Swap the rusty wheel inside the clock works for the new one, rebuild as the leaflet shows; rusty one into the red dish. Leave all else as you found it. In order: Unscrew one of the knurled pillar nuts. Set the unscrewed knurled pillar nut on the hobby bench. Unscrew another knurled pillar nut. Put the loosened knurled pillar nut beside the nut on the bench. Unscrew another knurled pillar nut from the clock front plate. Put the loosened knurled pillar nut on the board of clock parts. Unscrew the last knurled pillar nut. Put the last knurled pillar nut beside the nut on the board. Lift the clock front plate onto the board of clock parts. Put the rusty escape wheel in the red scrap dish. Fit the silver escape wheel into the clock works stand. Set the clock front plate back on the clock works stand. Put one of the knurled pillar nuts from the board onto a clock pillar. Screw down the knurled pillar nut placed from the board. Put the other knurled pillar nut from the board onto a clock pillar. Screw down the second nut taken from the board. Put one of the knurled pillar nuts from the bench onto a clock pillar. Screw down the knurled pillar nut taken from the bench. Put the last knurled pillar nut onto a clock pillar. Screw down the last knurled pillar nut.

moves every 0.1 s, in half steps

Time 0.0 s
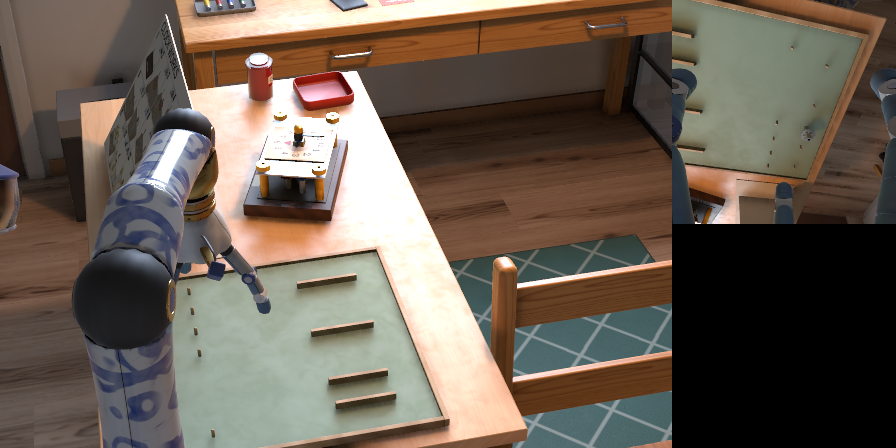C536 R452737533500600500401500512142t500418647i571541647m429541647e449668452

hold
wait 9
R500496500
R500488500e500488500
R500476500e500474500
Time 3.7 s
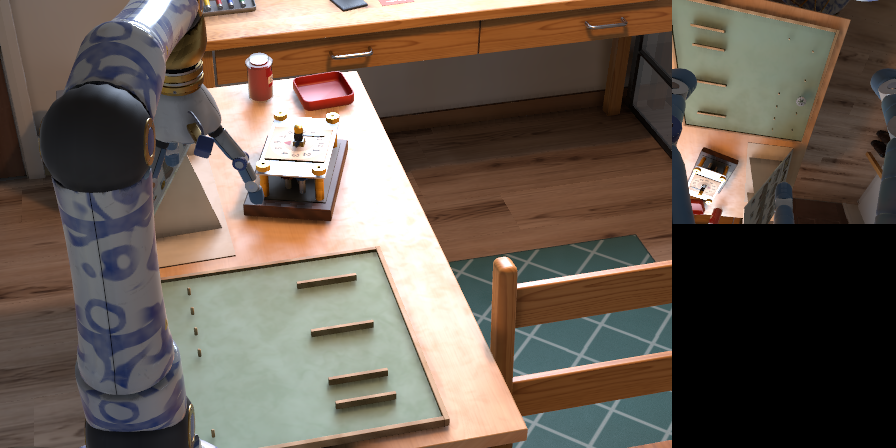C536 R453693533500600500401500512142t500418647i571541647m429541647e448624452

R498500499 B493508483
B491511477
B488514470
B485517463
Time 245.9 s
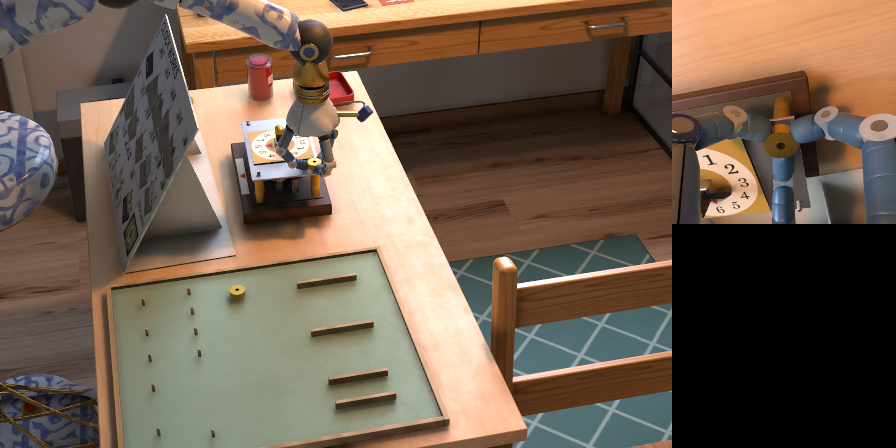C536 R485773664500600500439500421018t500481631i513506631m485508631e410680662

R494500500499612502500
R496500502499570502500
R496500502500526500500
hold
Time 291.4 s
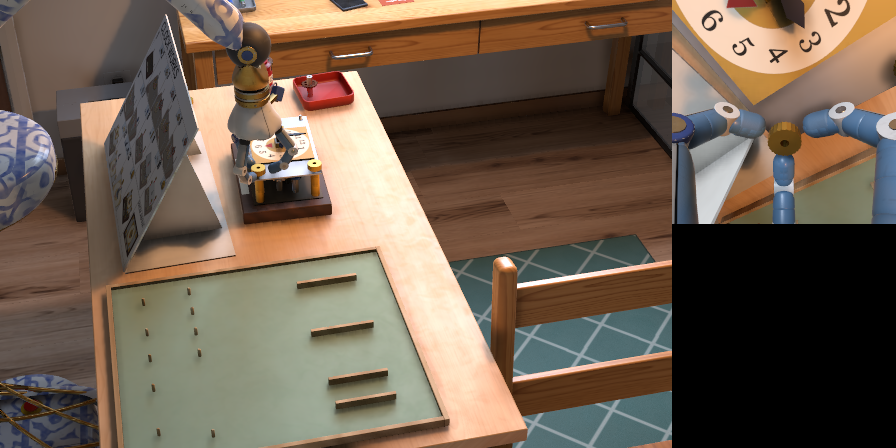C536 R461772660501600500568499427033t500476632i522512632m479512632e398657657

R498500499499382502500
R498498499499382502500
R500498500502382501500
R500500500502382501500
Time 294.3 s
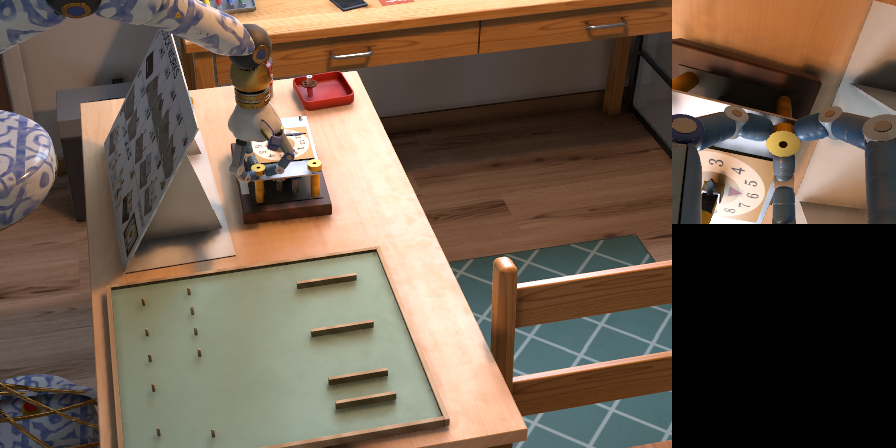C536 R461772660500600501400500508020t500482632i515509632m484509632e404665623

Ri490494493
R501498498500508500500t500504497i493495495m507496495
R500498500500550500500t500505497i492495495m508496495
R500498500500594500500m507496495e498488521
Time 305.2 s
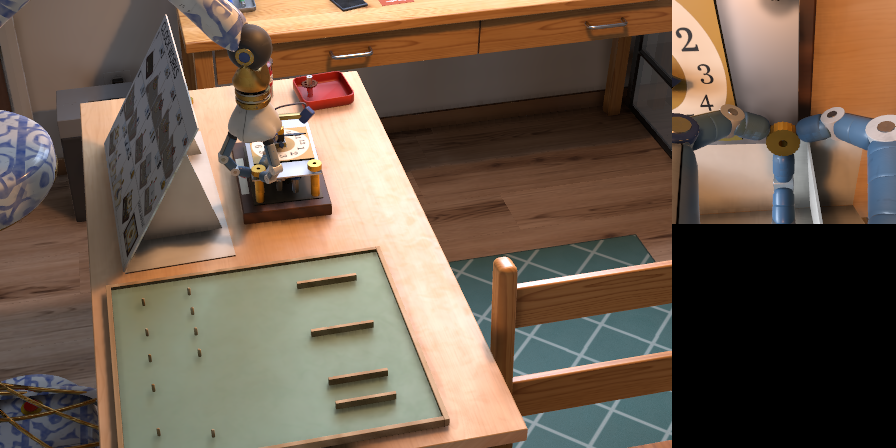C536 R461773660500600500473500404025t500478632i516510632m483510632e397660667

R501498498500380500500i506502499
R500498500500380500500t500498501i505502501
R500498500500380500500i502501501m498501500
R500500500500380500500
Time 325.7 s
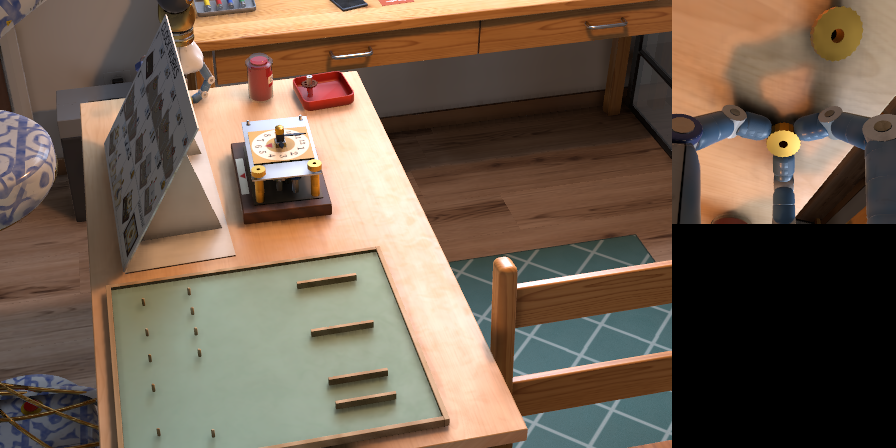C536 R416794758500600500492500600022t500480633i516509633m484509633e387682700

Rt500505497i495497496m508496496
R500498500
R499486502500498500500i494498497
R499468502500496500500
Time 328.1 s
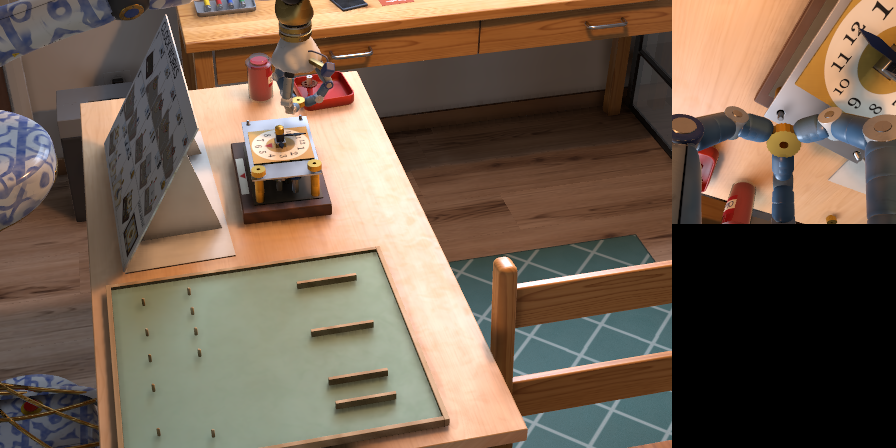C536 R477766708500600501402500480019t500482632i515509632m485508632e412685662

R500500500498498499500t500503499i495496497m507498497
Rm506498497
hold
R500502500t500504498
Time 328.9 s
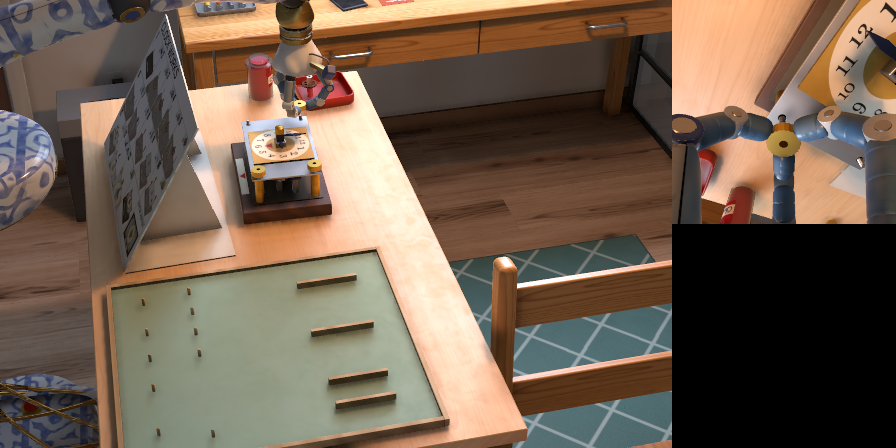C536 R477768708500600500402500479020t500481633i515508632m485509632e412687663

R502508501
R502508501
R500508503
R499508502
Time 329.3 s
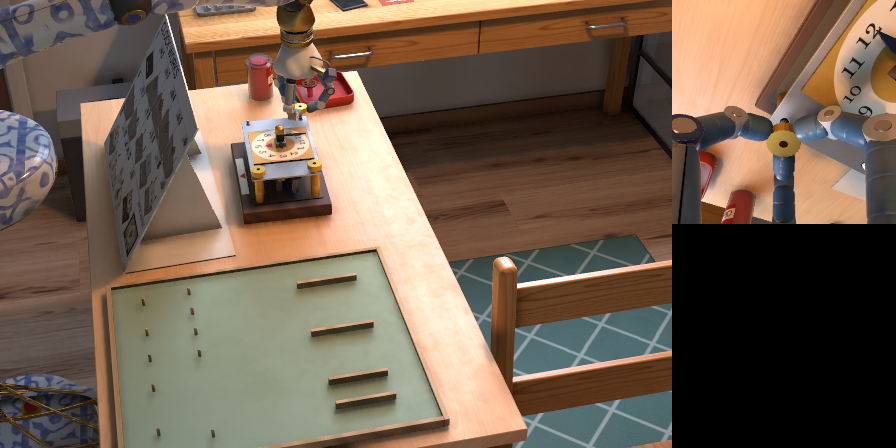C536 R478770708500600500402500479020t500481633i515508632m485509632e412688664

R500508500
R501510498
R500510500
R500508500i494498496m505496497
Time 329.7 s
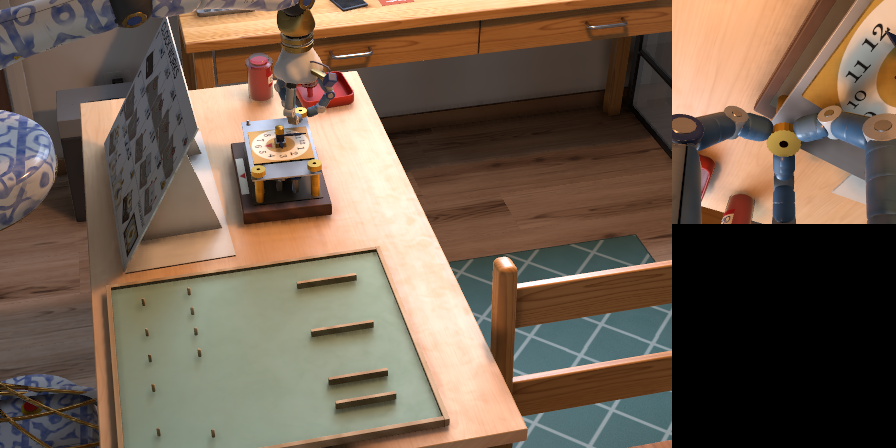C536 R478772708500600500402500479020t500482632i516508632m485509632e412689664

R500508500
hold
Rt500504498i493497496m506496497
Rt500505497i492496495m507495496
Ri491496495m508495495
R500504500500502500500t500506497i490495495m509494495
R500504500500540500500t500507496i489495493m510494493
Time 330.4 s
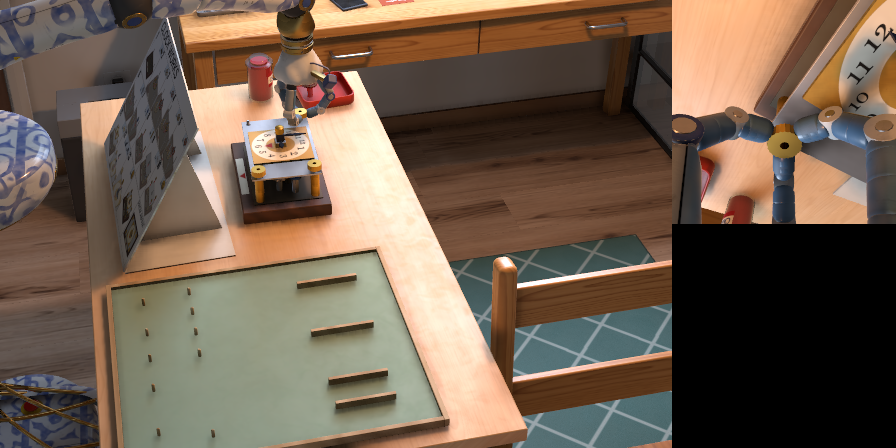C536 R478773708500600500402501480019t500482631i515508631m485508632e412690664

R500502500500588500500
R500502503502614501500i489495493
R502502501502622501500m510494494
R502502501499620502500
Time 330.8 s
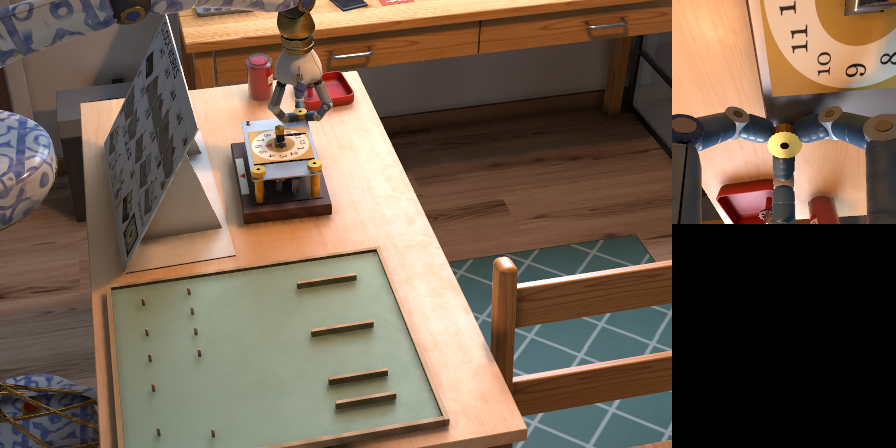C536 R478773708500600501415500552018t500483631i515508631m486508631e411689666

R502502501499620502500
R502502501500620500500
R502502501500622500500
R501502498500622500500
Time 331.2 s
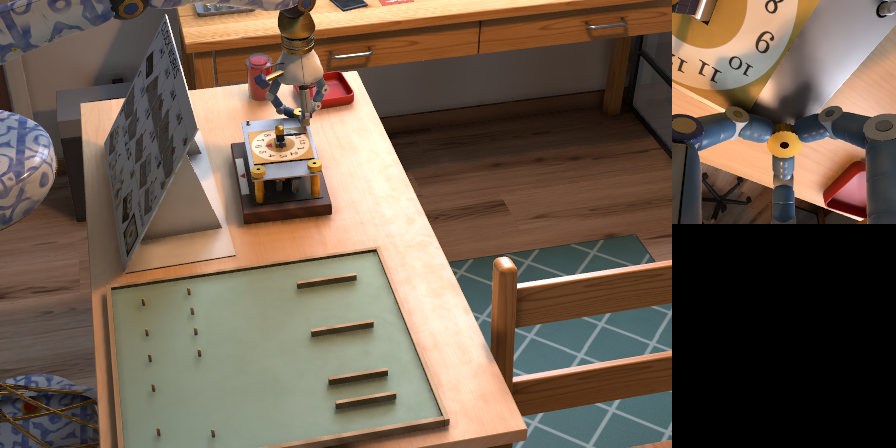C536 R478773708500600500488500599018t500482631i515508631m486508631e410688669

R501502498500620500500
R501502498500620500500
R503502500500620500500
R503502500500622500500
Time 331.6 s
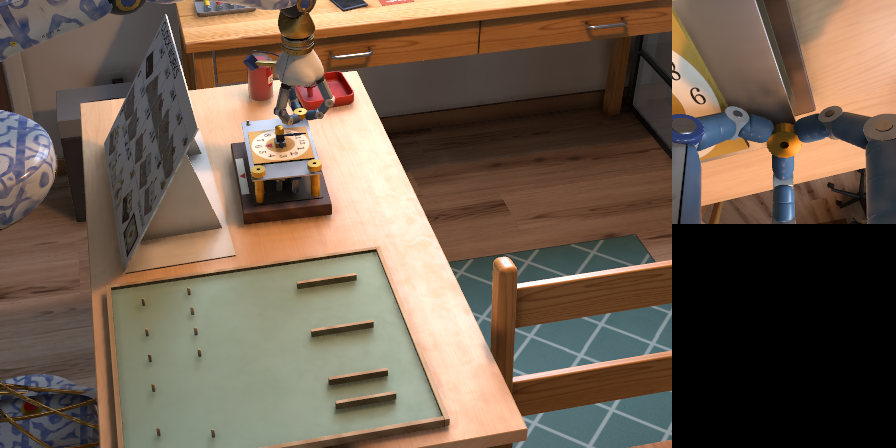C536 R478773708500600500570500571018t500482631i515508631m486507631e409687672

R501502498500622500500
R501502498500620500500
R501502498500620500500e496500507
R500502500500620500500
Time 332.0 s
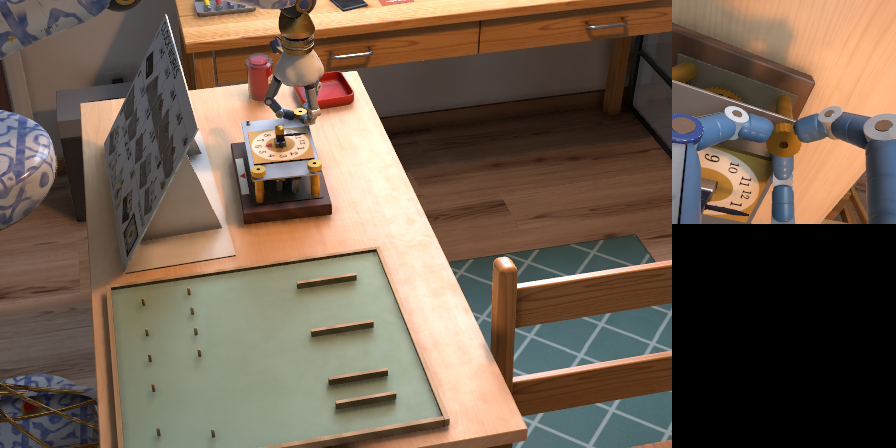C536 R478773707500600500599500490018t500482631i515508631m486507631e408687674

R500502500500622500500
R500502500500620500500
R501502498500622500500
R500502500500620500500
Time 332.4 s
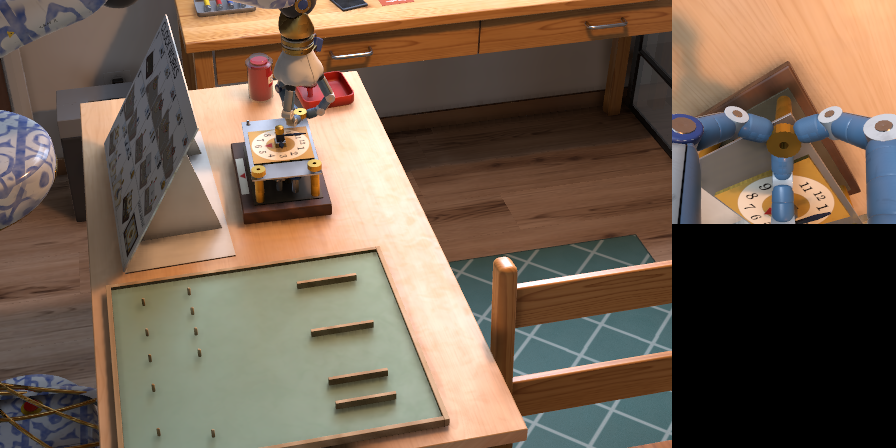C536 R478773707500600500554500416018t500482631i515508631m485507632e407687677

R500502500500622500500
R502502501500622500500
R502502501498620499500
R502502501498618499500i489494493m511496494
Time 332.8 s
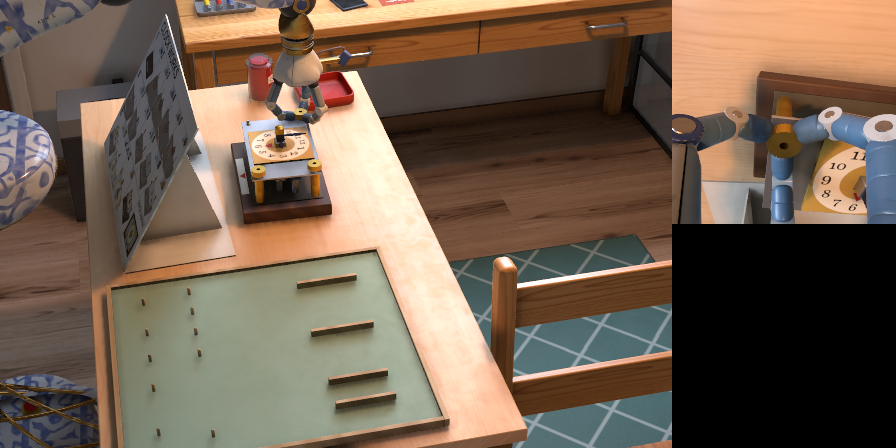C536 R477773708500600500467500406018t500482631i515509631m485507632e405687680

R502500501500616500500
R503500500500580500500
R501500498500532500500
R501500498500506500500
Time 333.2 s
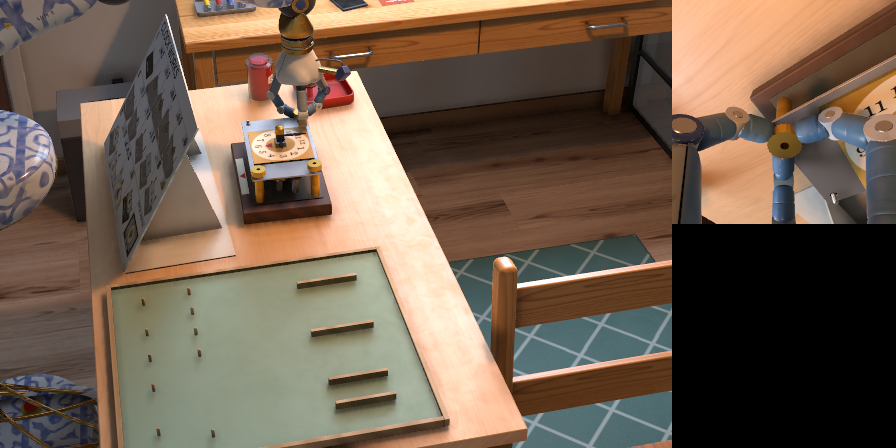C536 R478773708500600500421500439018t500483631i515509631m485508632e404687682

hold
Rt500506497i491494494m509496495
R500502500500498500500t500502499i496498498m504498498
R501500498500492500500t500499500i500500501m500500501
R501500498500456500500i501501500m499500500
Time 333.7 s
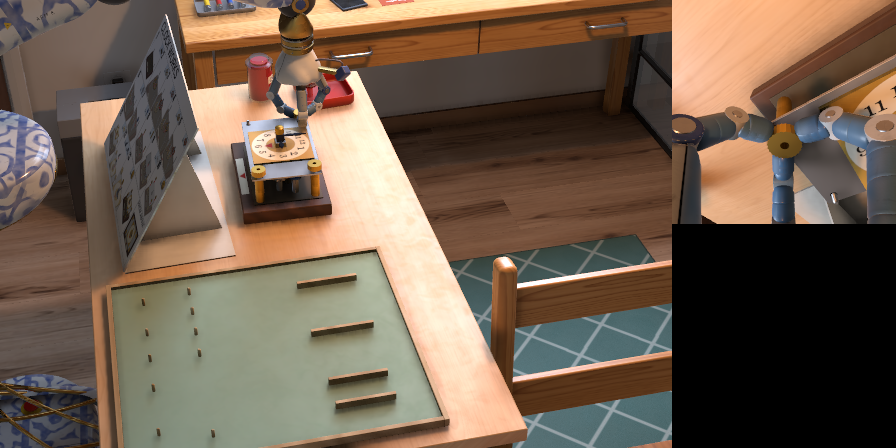C536 R478773708500600500422500438020t500482632i516509631m485508632e404687681

R501500498500410500500t500498500i501501500m499501500
R501500498500386500500t500498499i502500499m499502499
R500498500500382500500t500495500i504502500m497504500
R500496500500382500500i505502500m496504499
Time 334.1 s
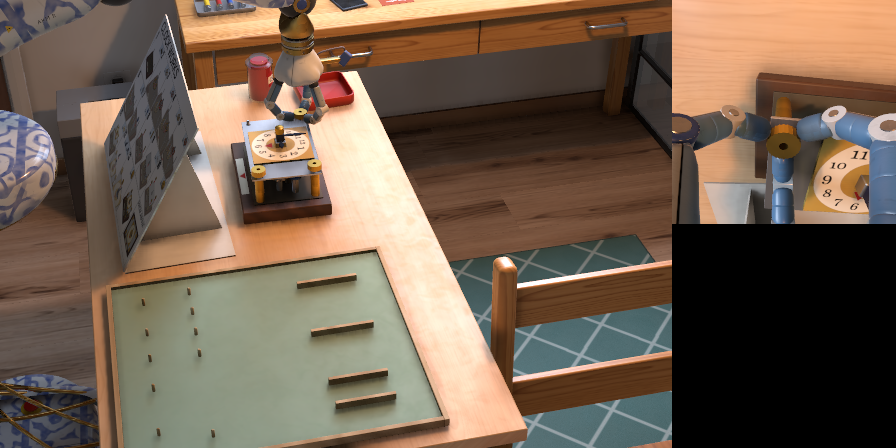C536 R478773708500600500486500401025t500479631i518510631m482510632e405687679

R500496500500380500500t500497501i503502501m496503500
R500498500500380500500i502501501
R500498500500382500500t500499501
R500498500500382500500
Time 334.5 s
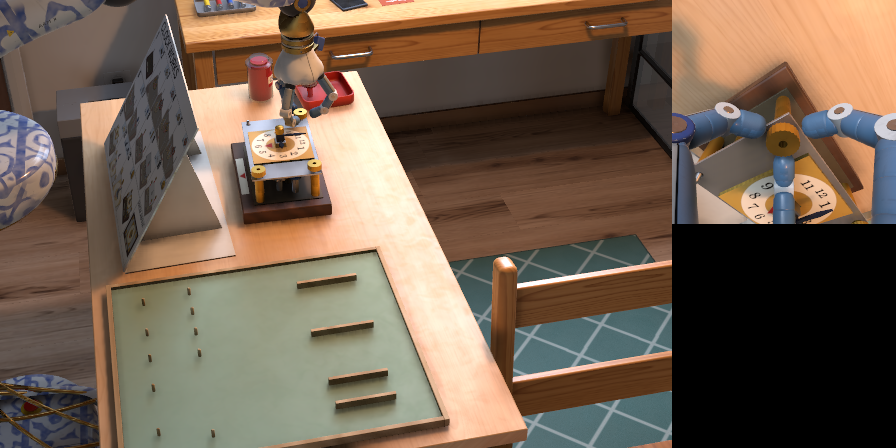C536 R478772708500600500569500427033t500476632i521512632m479512632e406686676

R500498500500380500500
R498500499500380500500
R498500499499380502500
R500500500499382502500
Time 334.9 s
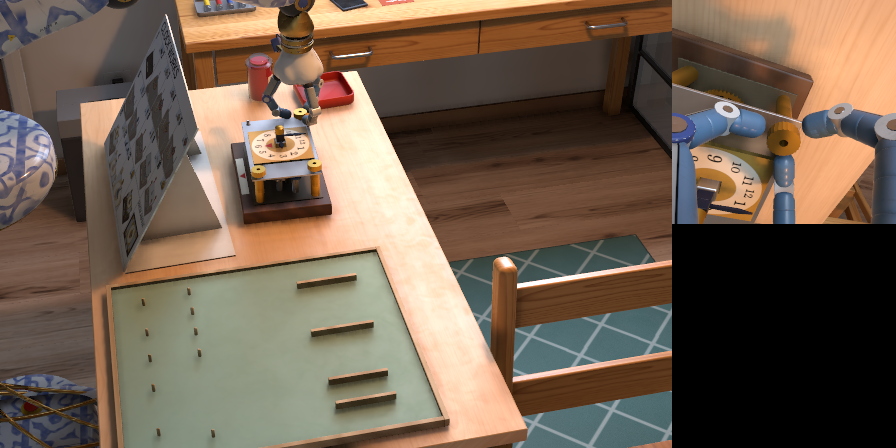C536 R478772708500600500600500509033t500475633i521512632m478513632e408686673

R500500500500382500500
R500500500500380500500
R498498499500382500500
R498500499500380500500
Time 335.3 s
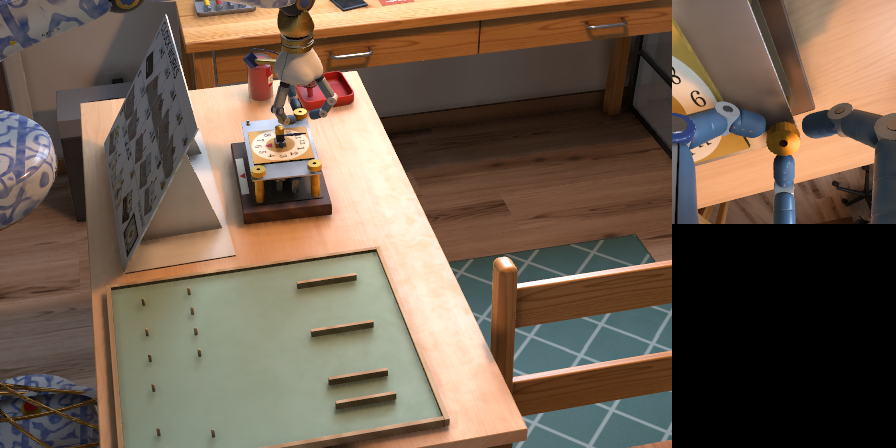C536 R478772708501600500555500583033t500475633i521512632m478513632e409686671

R500498500500382500500
R500498500499382502500
R500500500499382502500
R498500499500380500500
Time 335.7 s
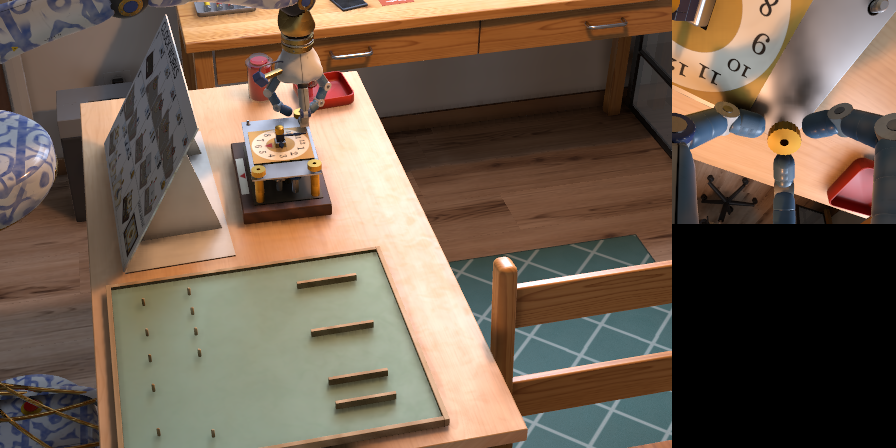C536 R478772708500600500470500595033t500475633i521512632m478513632e410687668

R500498500500382500500
R500500500500382500500
R500502500500380500500
R501502498500380500500
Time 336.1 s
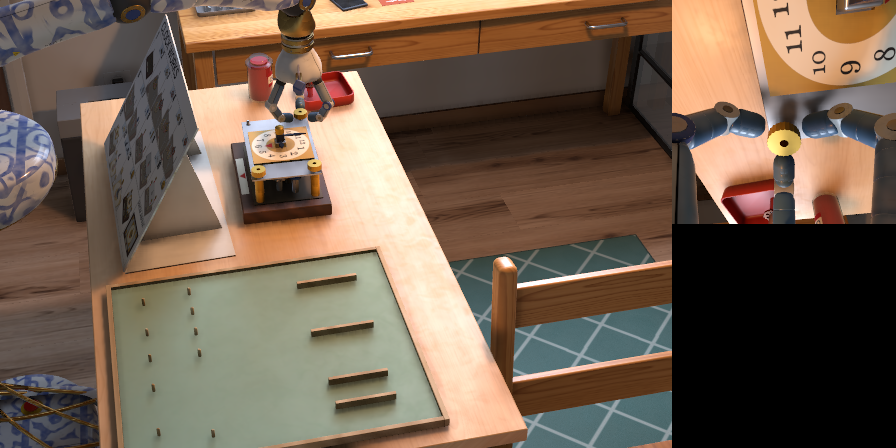C536 R478772708500600500407500536033t500475633i521512632m478513632e412688666

R500502500500386500500
R500502500500422500500
R500500500500468500500
hold
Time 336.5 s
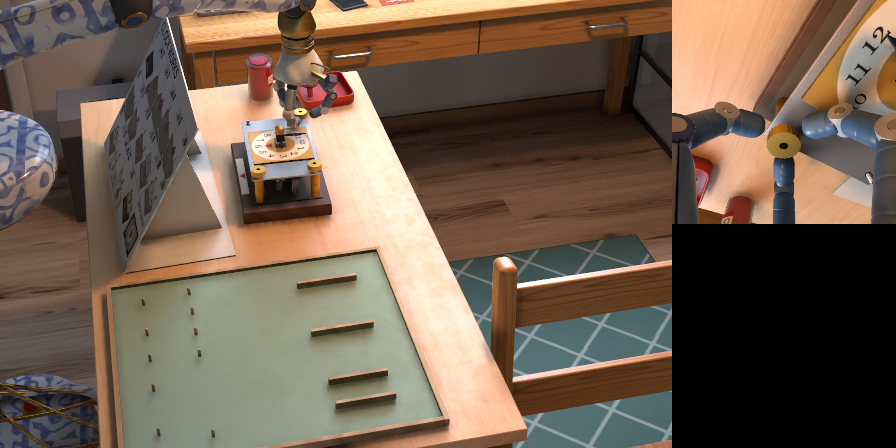C536 R478772708500600500402500479033t500475633i521512632m478513632e412690664

hold
Rt500505500i496498500m503498500
Rm504498500
Rt500505500i496498500
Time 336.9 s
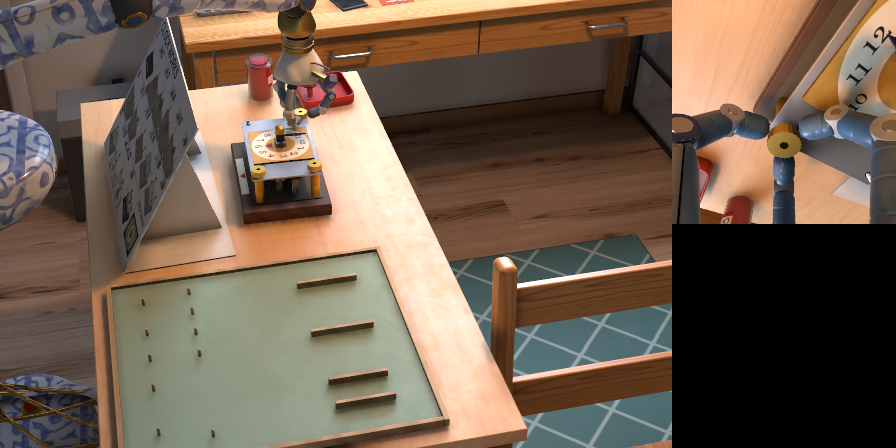C536 R478772708500600500402500479026t500480633i518511632m481511632e412690665

Rt500504500i496498500m504498500
Rt500503500i496498500m504498500
Rt500503500i496497500m504498500
R500500500500518500500t500500499i499499499m501499499e500502494
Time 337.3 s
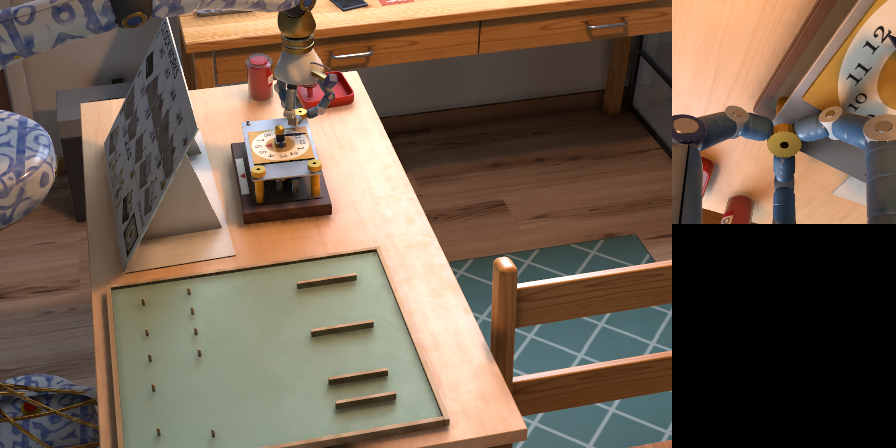C536 R478772708500600500402500481021t500482633i516509633m483510633e412690665

R500500500500564500500t500503497i495497496m505497496
R500502500500604500500t500506495i490495493m509494493
R502500501500618500500t500507495i489494492m510493493
R500498500500620500500t500507496
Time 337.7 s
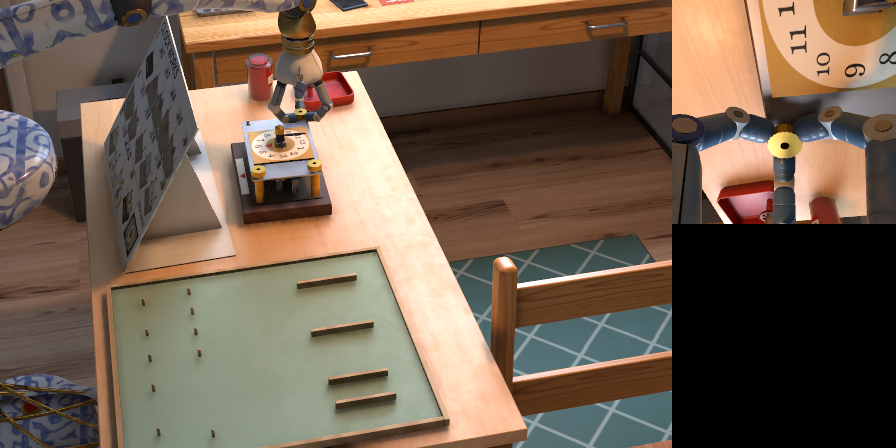C536 R478773708500600500415500553019t500483631i515508632m485509631e412690666

R500498500500618500500
R500498500500620500500i489495493
R500498500500620500500
R500498500500618500500
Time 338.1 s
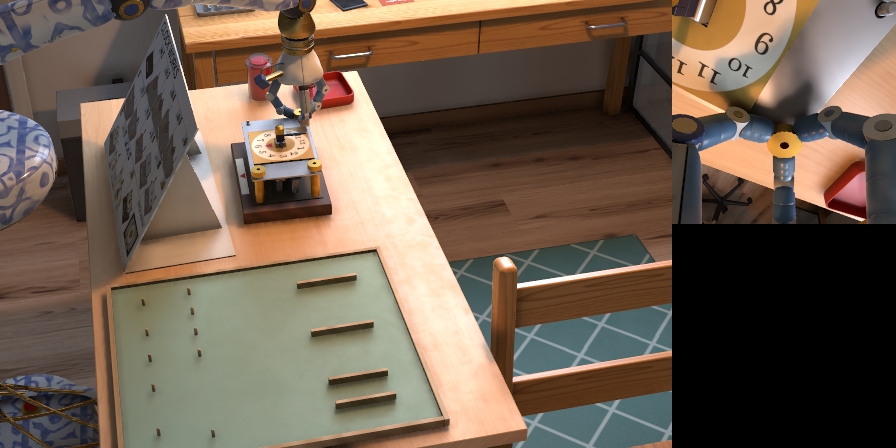C536 R478773708500600500488500599019t500483631i515508632m485509631e411688668

R500498500500620500500
R501498498500622500500
R500498500500620500500
R500498500500618500500
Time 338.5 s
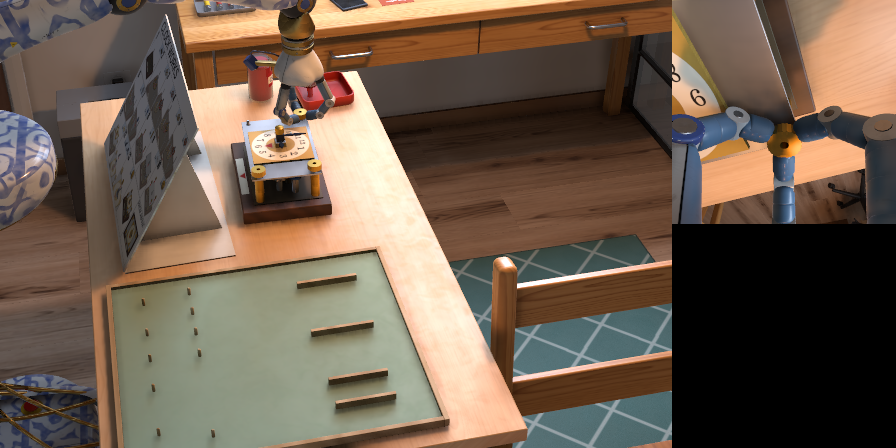C536 R478773708500600500570500571019t500483632i515508632m485508631e409687671

R500498500500620500500
R500498500500620500500
R500498500500620500500
R500498500500620500500
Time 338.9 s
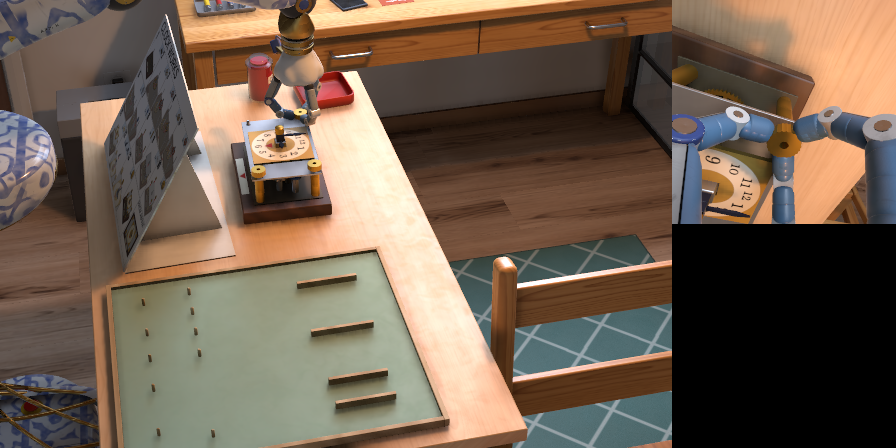C536 R478773708500600500599500489019t500483632i515508632m485508631e408686674

R502498501500618500500
R502498501500618500500
R501498498500618500500
R501498498500620500500
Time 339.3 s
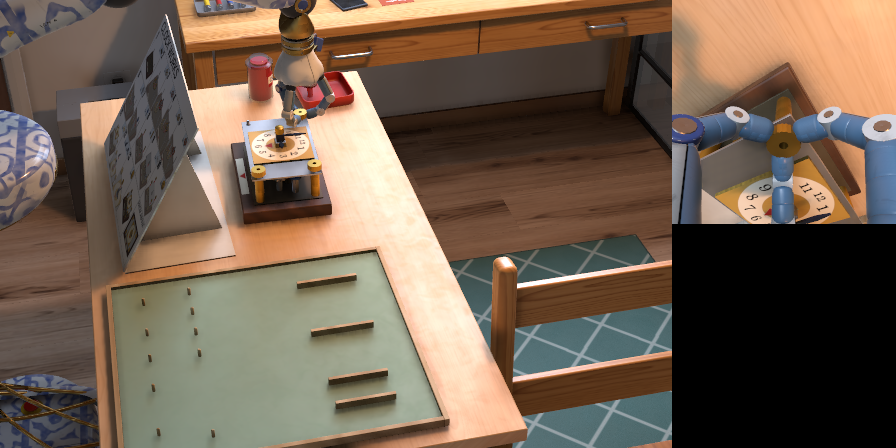C536 R478773708500600500553500415019t500483632i515508631m484508631e407687677

R501498498500622500500
R501498498500620500500
R501498498498618499500
R500498500497620500500
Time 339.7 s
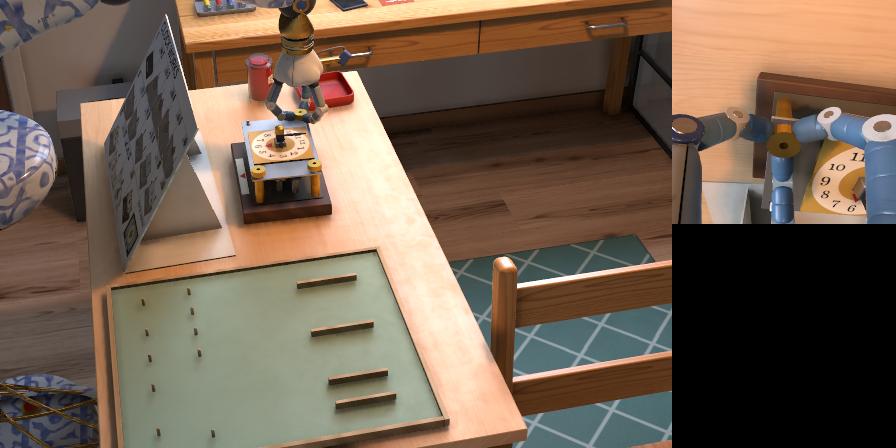C536 R478773708500600500467500405019t500483632i514508631m484508631e405687680

R500498500500620500500i490494493m510496494
R500498500500602500500
R501498498500556500500
hold
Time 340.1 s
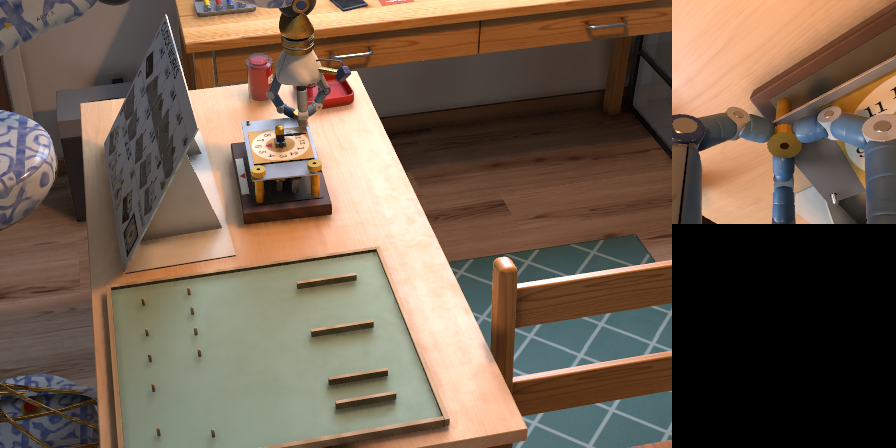C536 R478773708500600500420500440019t500483632i515508632m485509631e404688682

hold
Rt500505497i491495494m508496495
R500498497500488500500t500502499i496498498m504498498
R501498498500446500500t500499500i500500501m500500501
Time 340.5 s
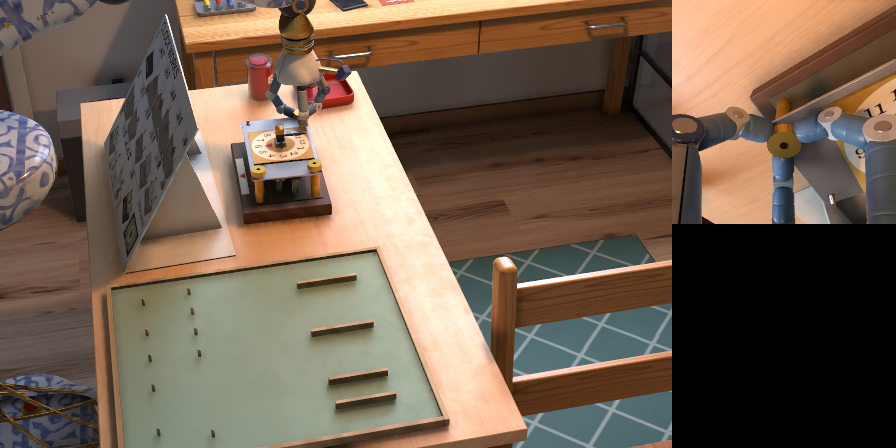C536 R478773708500600500425500433020t500482632i515509632m484508632e404687682

R500498500500402500500t500499500i501500500m499501500
R500498500500382500500t500498499i502500499m499501499
R500496500500380500500t500498499i502500499m499502499
R500496500500382500500t500495500i504502500m497503500
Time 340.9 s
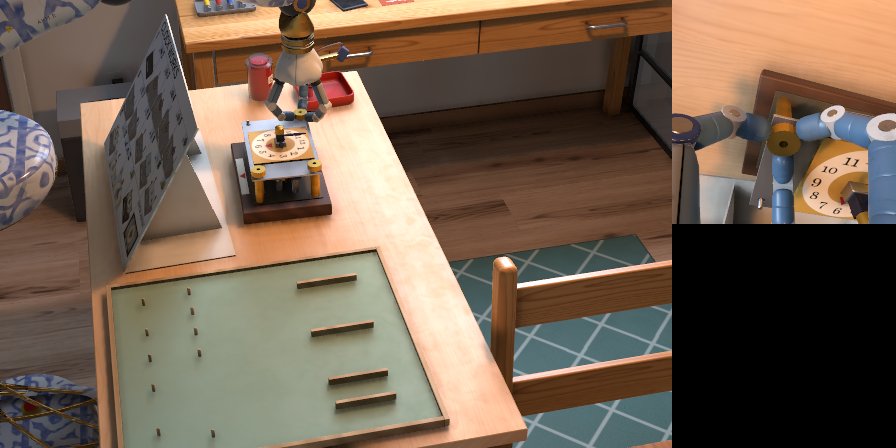C536 R478772708500600500502500400024t500480631i517509632m482510632e405687679

R498498499500382500500i505503500
R498498499500382500500
R500498500500380500500
R500500500500380500500t500499501i501500501
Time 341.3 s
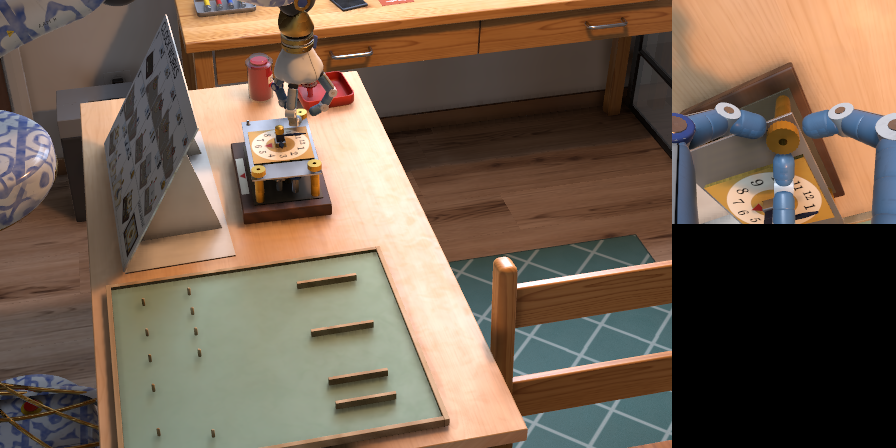C536 R478772708500600500579500439032t500476632i521512632m479512632e406686676

R500502500499380502500i500500501
R498500499499382502500e510504479
R500500500500382500500
R500498500500382500500
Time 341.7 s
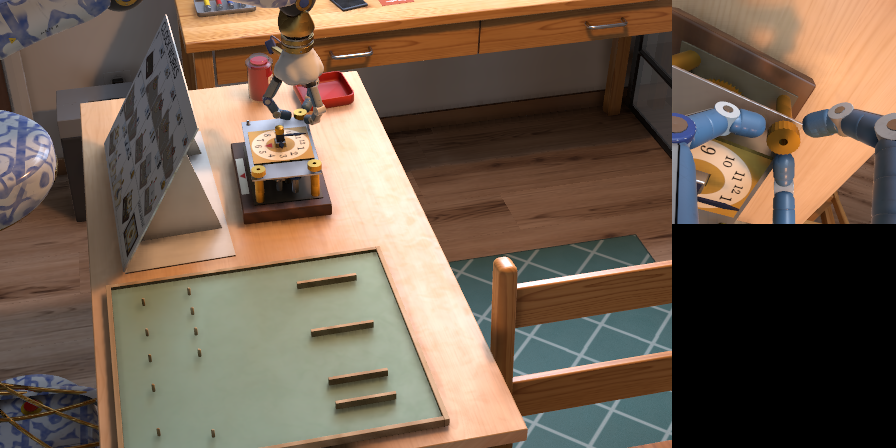C536 R478772708501600500597500524033t500475633i521512633m479512632e408686673

R500500500500380500500
R500500500502380501500
R500500500500380500500
R499500502500382500500
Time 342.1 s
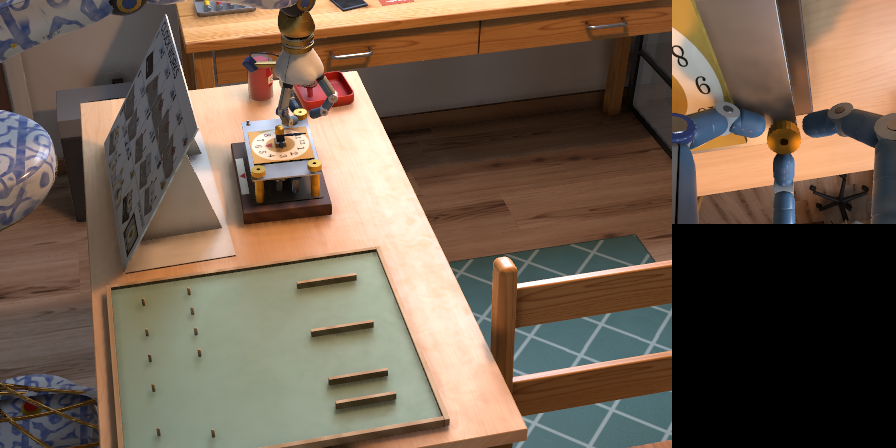C536 R478772708501600500541500591033t500475633i521512633m479512632e410687670

R500500500500382500500
R500500500500382500500
R500500500500382500500
R498498499500380500500
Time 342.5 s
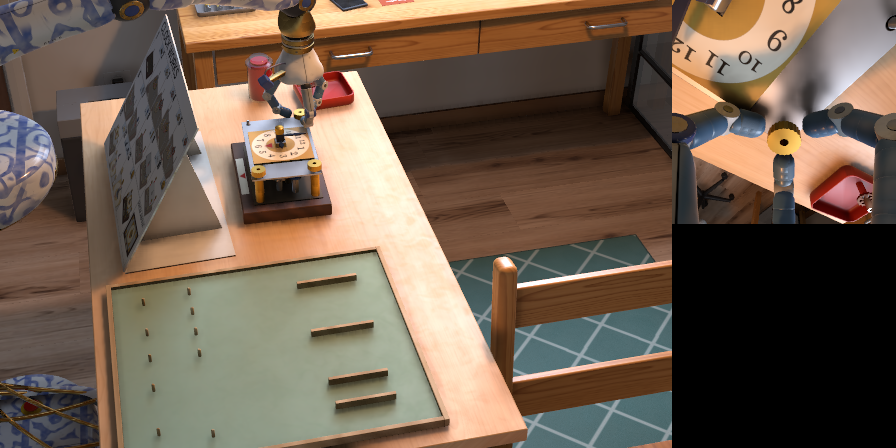C536 R478772708500600500456500590033t500475633i521512633m479512632e411688667

R498498499500380500500
R500500500500380500500
R500502500500380500500
R497504500500382500500
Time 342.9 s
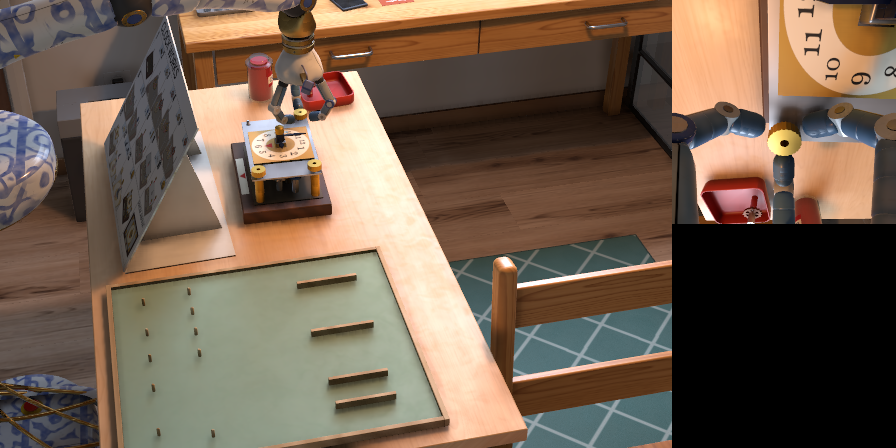C536 R478772708499600500402499521033t500475633i521512633m479512632e412689665

R498502499501390498500
R500500500501430498500
hold
hold
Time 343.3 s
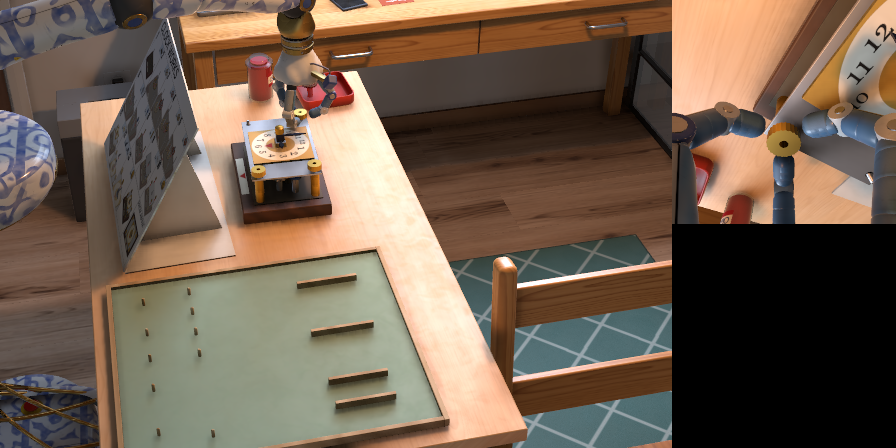C536 R478773708500600500402500479033t500475633i521512633m479512632e412690664

hold
Rt500503500i497499500m502499501
Rt500505500i495497500m504498501
Rt500505500m504498500
Rt500504500i495497500m505497500
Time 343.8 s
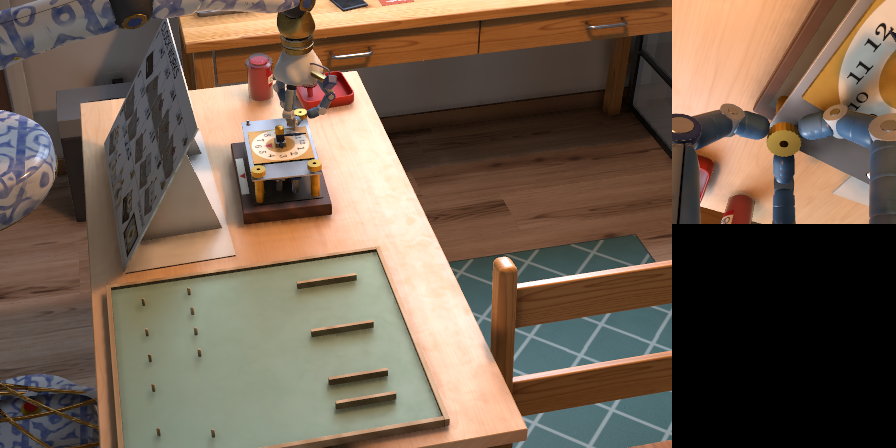C536 R478773708500600501402500479025t500480633i518510633m482510633e412690664

Rt500504500i495497500m505497500
Rt500498500i498499500
R500500500500508500500t500500498i497499498m502499498
R500500500500550500500t500504497i493496495m506497495
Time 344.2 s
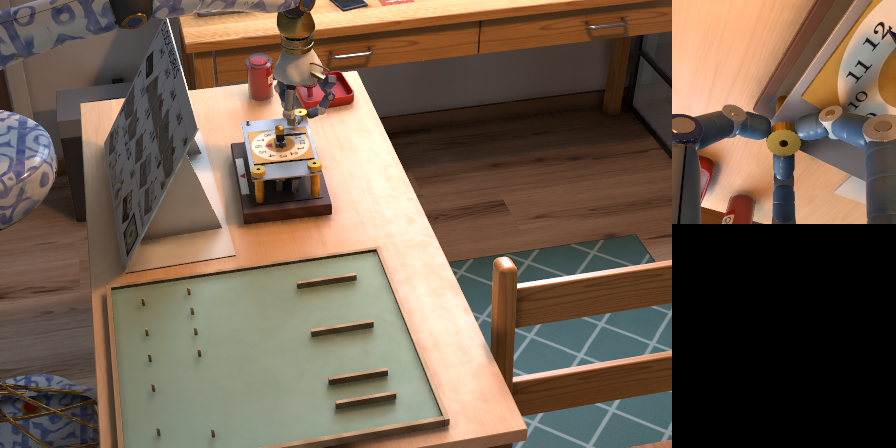C536 R477773708500600501402500482022t500480633i516509633m485509634e412690664

R500500500500594500500t500508495i489494492m510494492
R500500500500616500500t500508496i488494492m511493492
R500498500500620500500
R500498500500618500500
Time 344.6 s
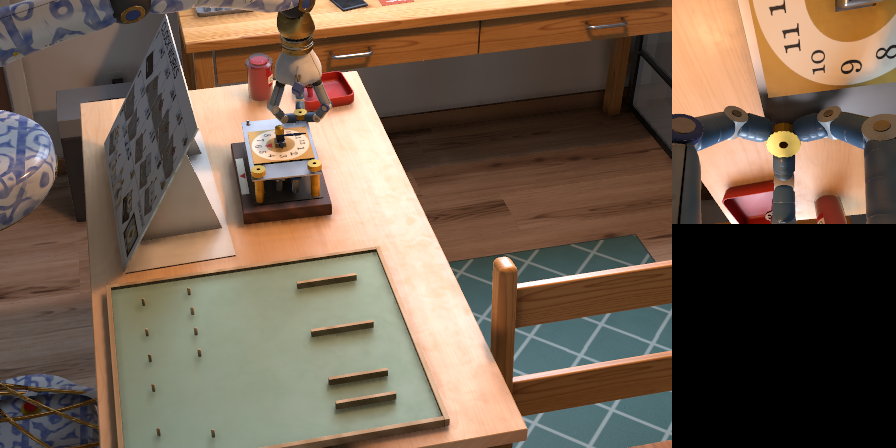C536 R478773708500600501418500557019t500482632i515508632m486508632e411688666

R500498500499618502500
R500498500499620502500
R500498500500620500500
R500498500500620500500
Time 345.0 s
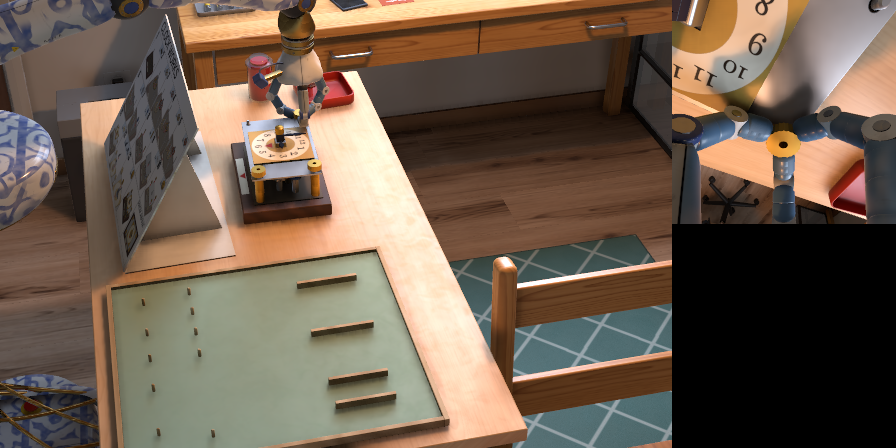C536 R478773708500600500493500600019t500482632i515508632m486508632e410688669

R500498500500620500500
R498498499500620500500
R498498499500620500500e496496505
R500498500500618500500
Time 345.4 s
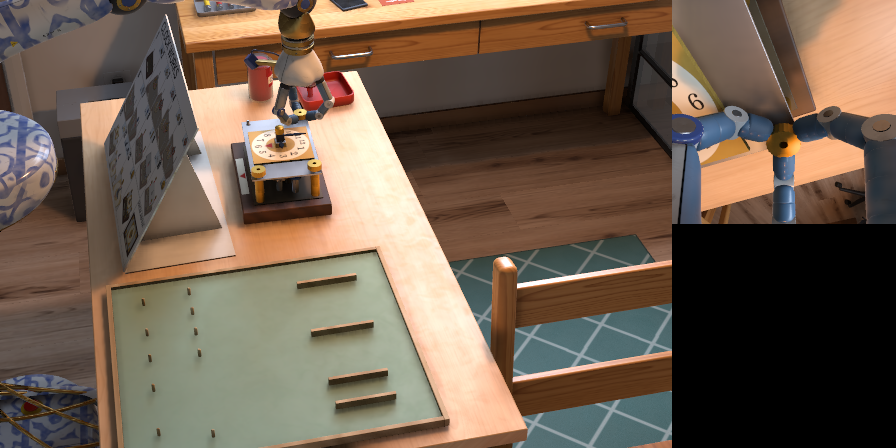C536 R478773708500600500574500568019t500482632i515508632m486508632e409687671

R500498500500620500500
R500498500500620500500
R499498502500620500500
R499498502498620499500
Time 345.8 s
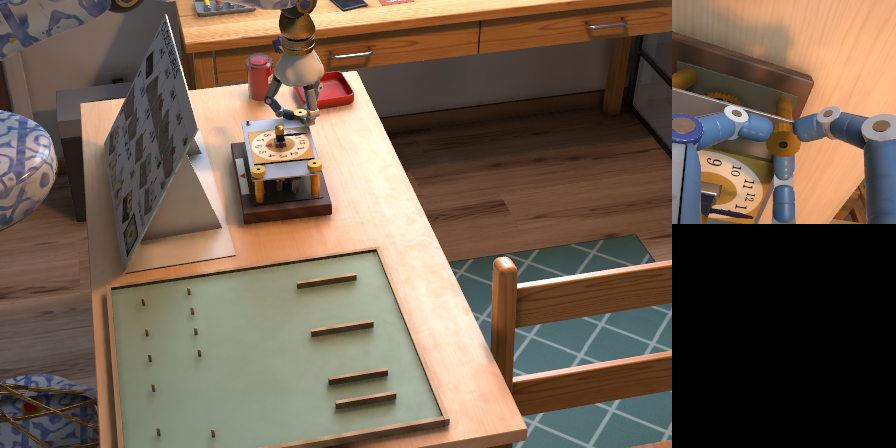C536 R478773708499600500599501484019t500482632i515508632m485508632e408687674

R499498502498618499500
R500498500501620498500
R500498500501620498500
R500498500500620500500i488496492
